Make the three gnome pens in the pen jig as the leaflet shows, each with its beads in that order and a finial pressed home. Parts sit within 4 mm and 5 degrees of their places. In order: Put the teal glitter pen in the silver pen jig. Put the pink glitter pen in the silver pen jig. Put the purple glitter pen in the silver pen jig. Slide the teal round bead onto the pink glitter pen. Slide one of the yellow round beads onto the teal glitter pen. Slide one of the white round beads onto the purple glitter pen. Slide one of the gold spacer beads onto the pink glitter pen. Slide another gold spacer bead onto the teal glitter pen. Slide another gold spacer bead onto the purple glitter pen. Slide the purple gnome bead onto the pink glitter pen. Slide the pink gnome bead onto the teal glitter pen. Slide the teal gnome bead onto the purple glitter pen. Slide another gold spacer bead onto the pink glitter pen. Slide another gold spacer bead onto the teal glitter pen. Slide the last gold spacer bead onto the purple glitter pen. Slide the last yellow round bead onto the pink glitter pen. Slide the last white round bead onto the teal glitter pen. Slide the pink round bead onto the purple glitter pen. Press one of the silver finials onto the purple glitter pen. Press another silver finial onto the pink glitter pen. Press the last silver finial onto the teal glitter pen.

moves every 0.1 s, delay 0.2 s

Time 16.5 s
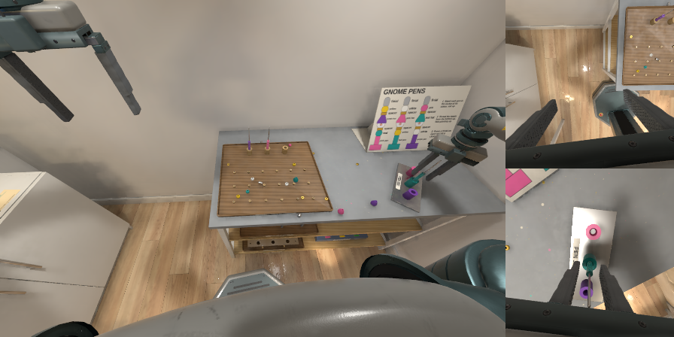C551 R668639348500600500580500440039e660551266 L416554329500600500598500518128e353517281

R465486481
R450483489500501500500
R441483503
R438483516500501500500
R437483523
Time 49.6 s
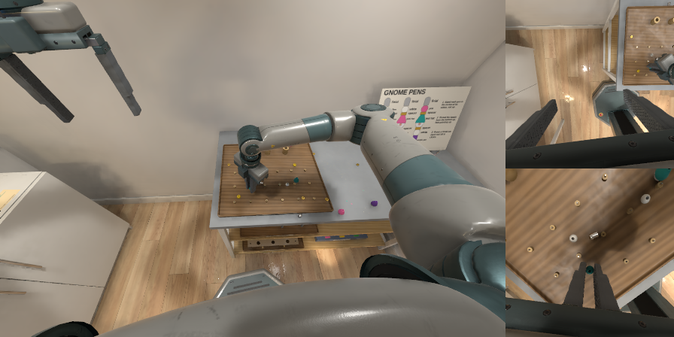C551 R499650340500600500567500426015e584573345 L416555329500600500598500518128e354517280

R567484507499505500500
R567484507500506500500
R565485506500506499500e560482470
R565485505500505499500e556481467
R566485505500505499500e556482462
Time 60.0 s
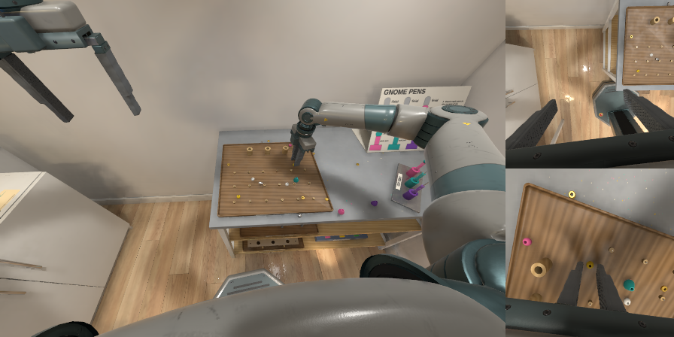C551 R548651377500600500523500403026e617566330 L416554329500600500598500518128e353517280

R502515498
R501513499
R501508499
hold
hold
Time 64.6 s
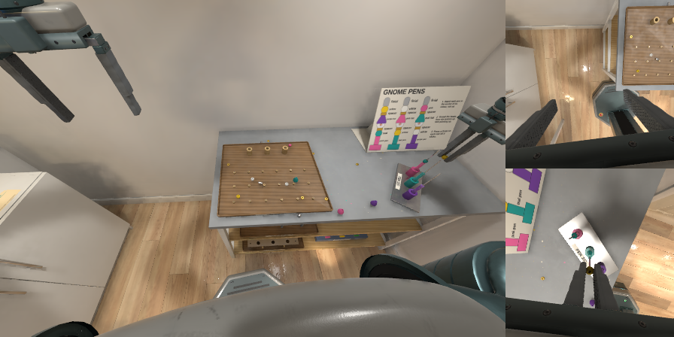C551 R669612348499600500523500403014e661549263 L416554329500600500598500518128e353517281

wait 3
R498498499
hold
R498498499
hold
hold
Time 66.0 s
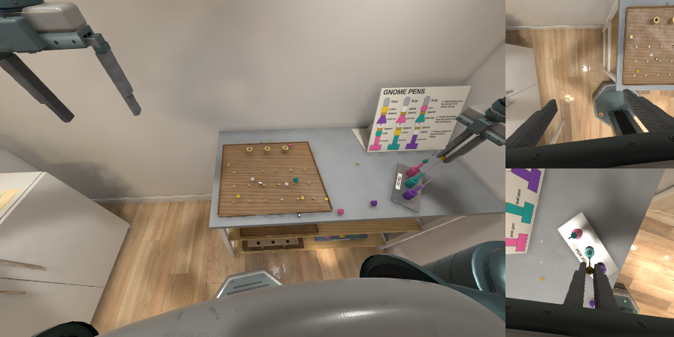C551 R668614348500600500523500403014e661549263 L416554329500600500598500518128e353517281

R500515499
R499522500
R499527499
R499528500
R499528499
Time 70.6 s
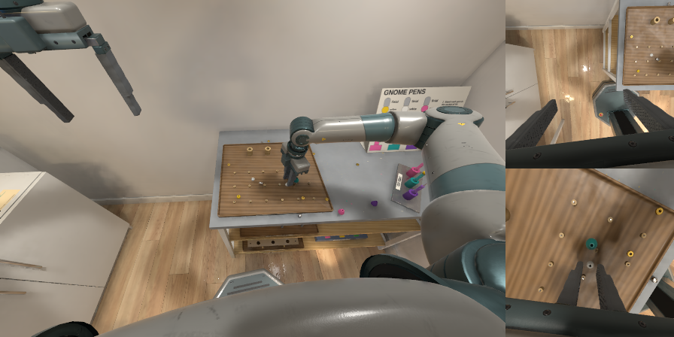C551 R535651349501600499531499405026e616567331 L416554329500600500598500518128e353517280

hold
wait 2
R501499499
R502499499
hold
hold
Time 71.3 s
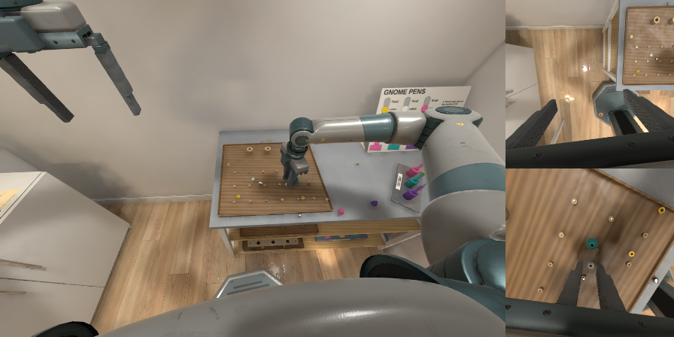C551 R535651349500600499531499405026e616567331 L416554329500600500598500518128e353517280

hold
R501506498
R501512497
R501515497
R500514498
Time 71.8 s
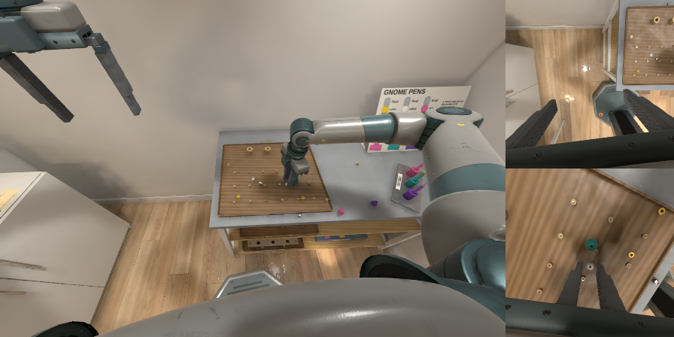C551 R536653349500600499531499405026e616568331 L416554329500600500598500518128e353517280

hold
R500504499
hold
R500499499501500500486
hold
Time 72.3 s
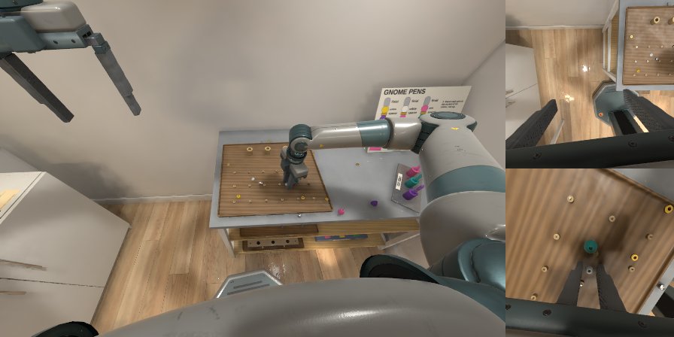C551 R536657349500600499531499405026e616570330 L416554329500600500598500518128e353517280

R501499499
hold
R500498499
R499493499500500500497
R499488498
R500484498
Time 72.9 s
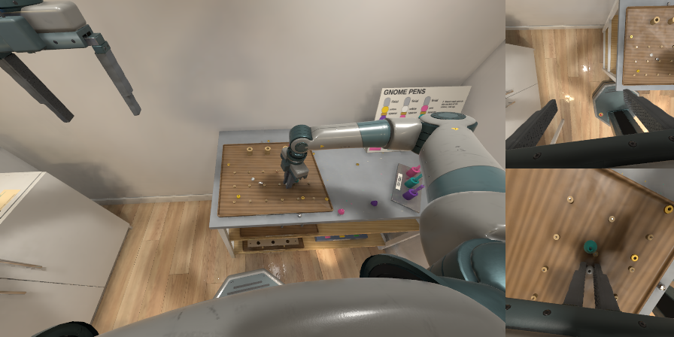C551 R536657349500600500531500405015e616570330 L416554329500600500598500518128e353517280

R500483499
R500488499
R500494499
hold
hold
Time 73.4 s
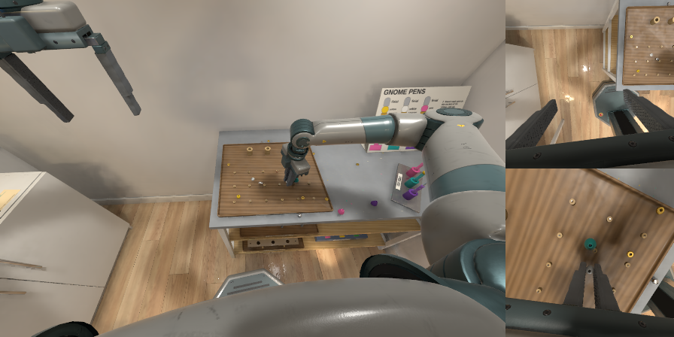C551 R535651349500600500531500405015e617567330 L416554329500600500598500518128e353517280

R507496498
R516493497
R532487496
R545484495
R555481494e544480464
R558481493
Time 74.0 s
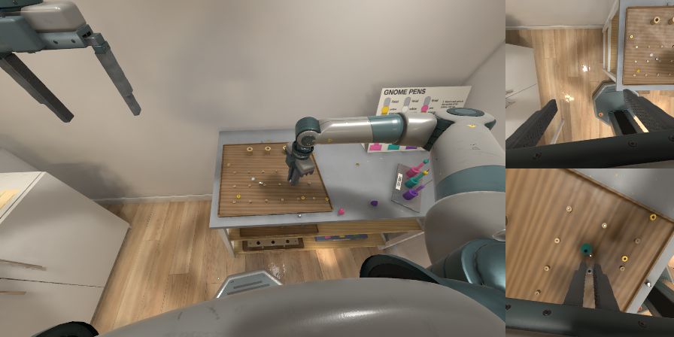C551 R545647348500600500531500405015e626564324 L416554329500600500598500518128e353517280

R559480492
R560480491499500500500
R561479491
R561479490
R560478491
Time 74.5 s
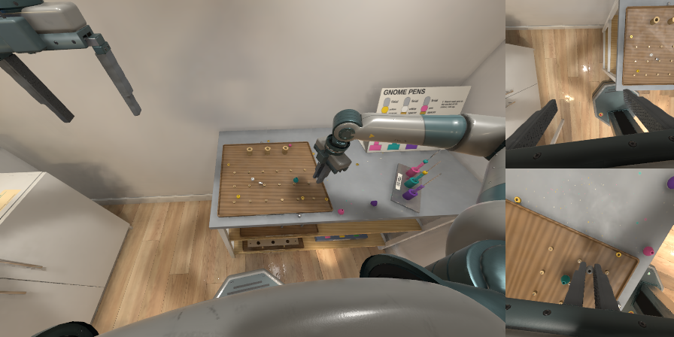C551 R569640345500600500531500405015e645557303 L416554329500600500598500518128e353517281

R559479491
R559480491
R559480491
R559480492
R559480493
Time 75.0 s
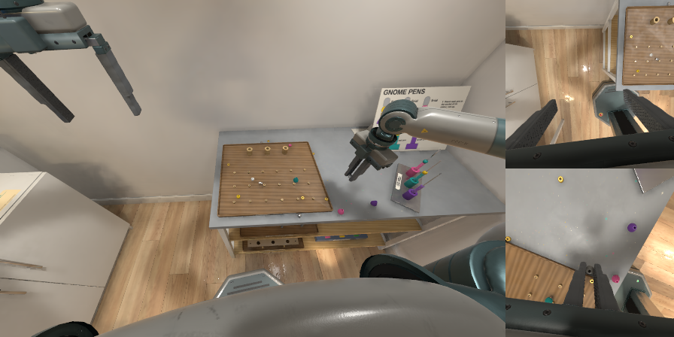C551 R597630341499600500531500405015e657552279 L416554329500600500598500518128e353517281

R559479493
R559478493
R558479493e507498469
R558479493e505500473
R557479492e504501476
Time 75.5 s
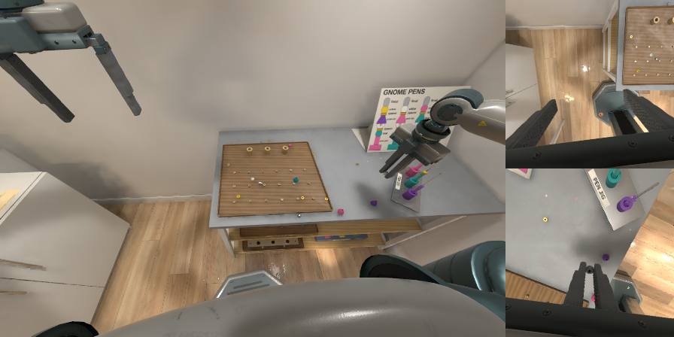C551 R624621338499600500532500405015e661549260 L416554329500600500598500518128e353517281

R557479492e503500480
R556479492e501500484
R552482493e501500488
R539492495e501501493
R524502496
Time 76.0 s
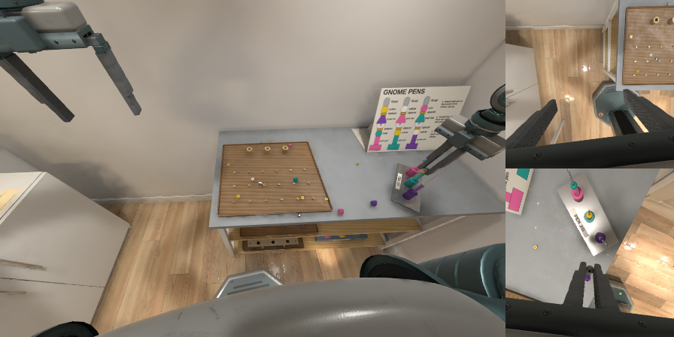C551 R650612335499600500531500405015e662549251 L416554329500600500598500518128e353517281

R510505498
hold
hold
hold
hold
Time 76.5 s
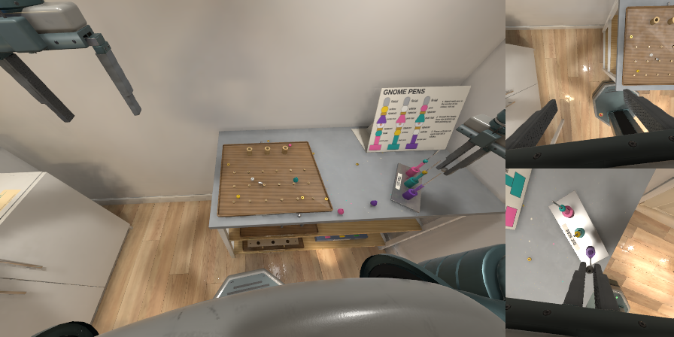C551 R658613334500600499531500405015e662550250 L416554329500600500598500518128e353517281

hold
hold
R498499499
hold
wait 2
R499500498
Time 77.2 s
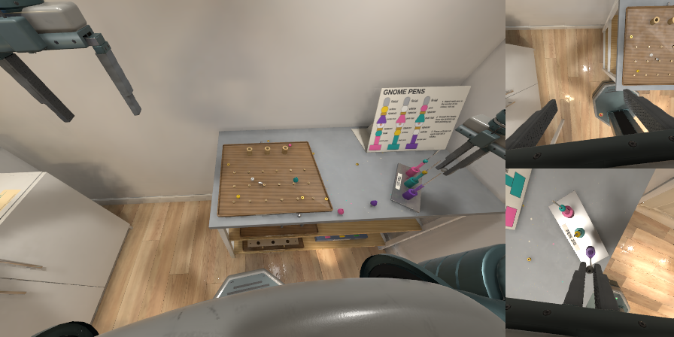C551 R658613334500600500531500405015e662550250 L416554329500600500598500518128e353517281

R500501497
R500503497
R500504498
R500505498
R500505499
R499505499
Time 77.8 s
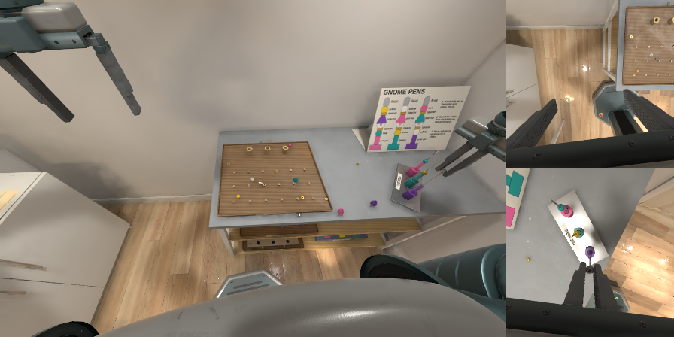C551 R658614334500600499531499405015e662549249 L416554329500600500598500518128e353517281

R499504499
hold
hold
hold
R499506499
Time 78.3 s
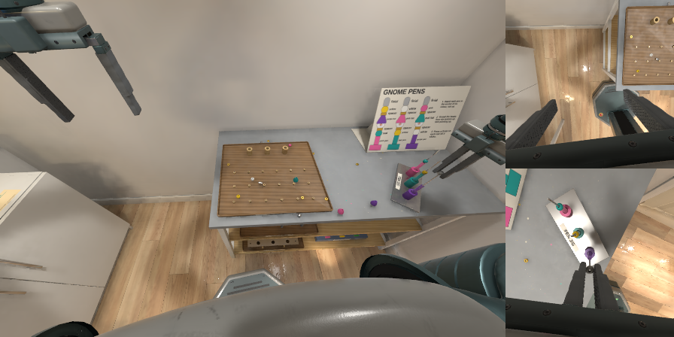C551 R658617334500600499531499405015e662549249 L416554329500600500598500518128e353517281

R499513499
R499522499
R499527499
R499530498
R500529498
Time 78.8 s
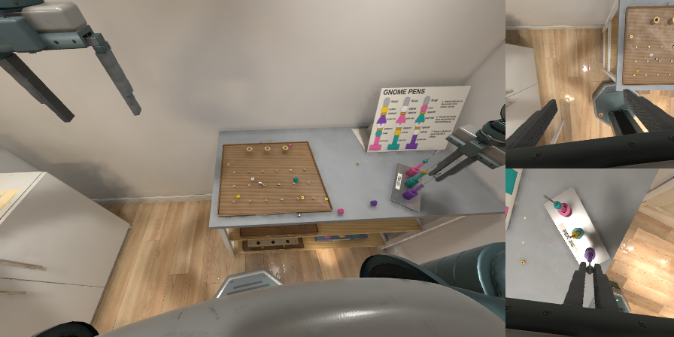C551 R658624334500600499531499405015e662549250 L416554329500600500598500518128e353517281

R500523498
R499515499
R499507499
hold
hold
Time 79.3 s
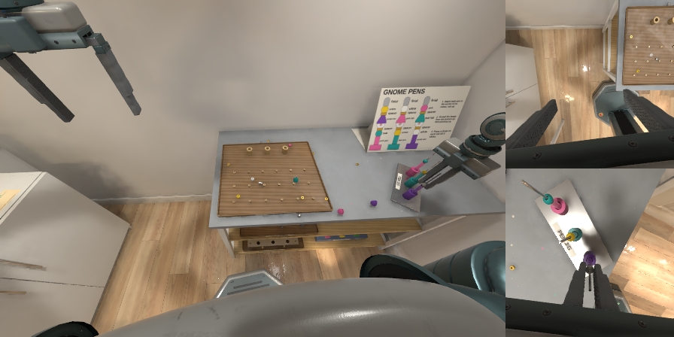C551 R658634334500600499531499405015e662549251 L416554329500600500598500518128e353517281

hold
R499499499501500500523
hold
hold
hold
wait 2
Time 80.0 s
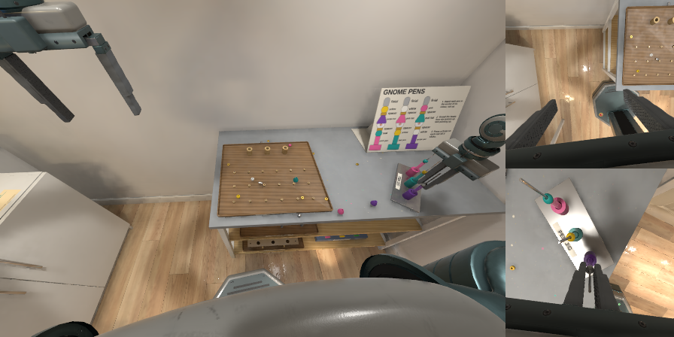C551 R658634334500600500531500405015e662549250 L416554329500600500598500518128e353517281

hold
hold
R496497497
R490496496
R479496497e501502502
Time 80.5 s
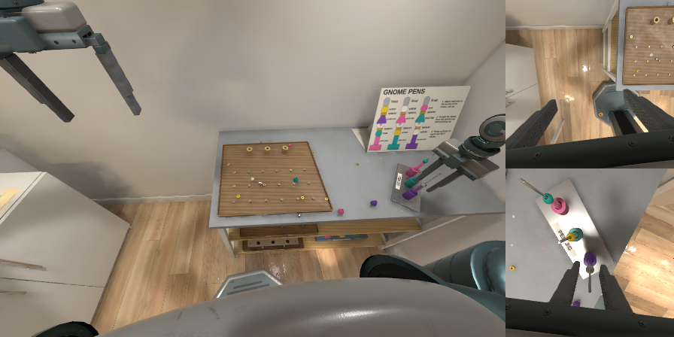C551 R658634334500600500531500405038e662549250 L416554329500600500598500518128e353517281

R466496501e501503508
R460501512e498503522
R464508528e496503539
R470515542499500500486e493505553
R475518549
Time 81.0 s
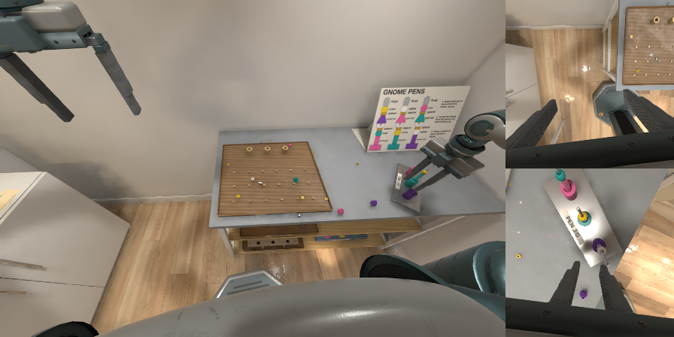C551 R645634338500600500531500405038e662550256 L416554330500600500598500518128e353517281

R475519550
R475517549
R475517548
R475518550e478507555
R476519549e475507554
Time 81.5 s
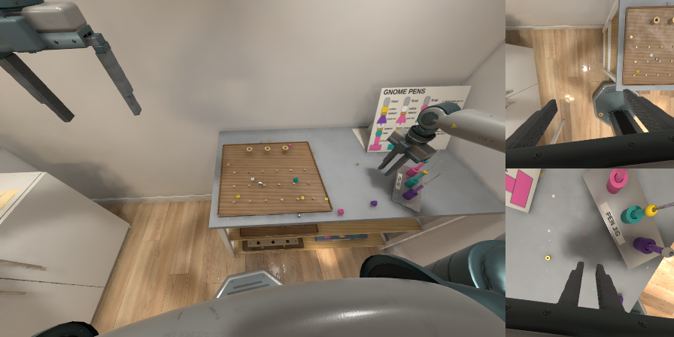C551 R634643360500600499531499405024e656554281 L416554329500600500598500518128e353517281

R478519545
R483518534
R490518520
R496513509
R499507501
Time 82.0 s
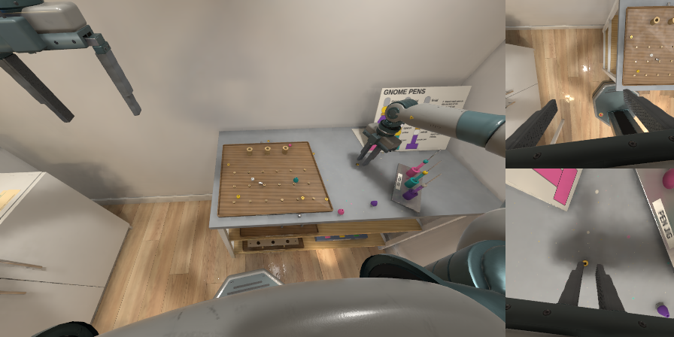C551 R626653378500600499531499405024e646557300 L416554329500600500598500518128e353517280

hold
R499499499
hold
hold
R500503499
R500507499
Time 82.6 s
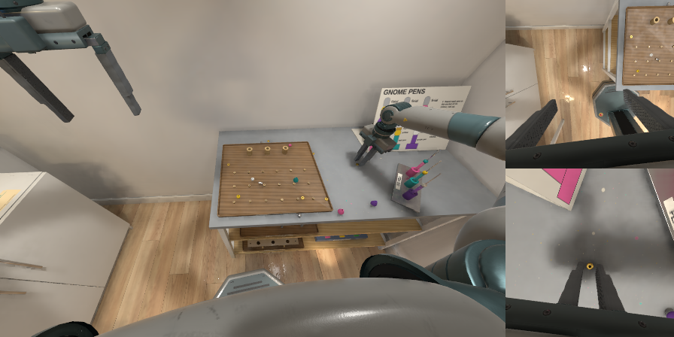C551 R625655379500600499531499405024e645558302 L416554329500600500598500518128e353517280

R500509499
R499508499
hold
hold
hold
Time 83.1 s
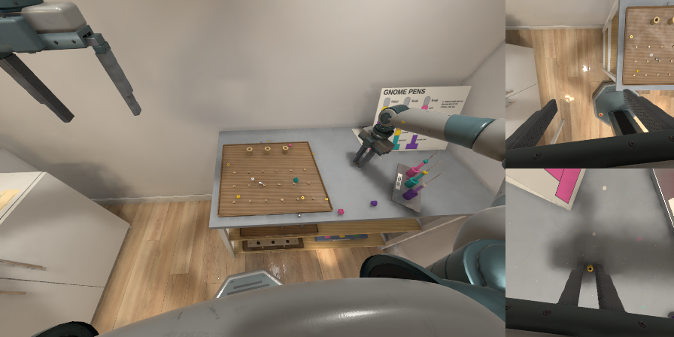C551 R625658379500600499531499405024e645560302 L416554329500600500598500518128e353517280

R500498499501500500486
hold
hold
R499499498
R499498498
